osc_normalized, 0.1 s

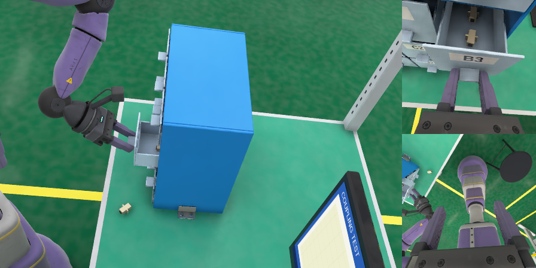R 378 5 551, 0 0 -100, 0 -100 0, 68. L 238 335 198, 58 58 -57, 71 -71 0, 28. Camera 677 -18 939, -37 52 -77, 69 71 14

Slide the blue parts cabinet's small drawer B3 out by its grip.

[0.000, 0.000, 0.000, 0.000, 0.000, 0.000, -1.00, -0.070, -0.079, 0.001, 0.000, 0.000, 0.000, 0.99]
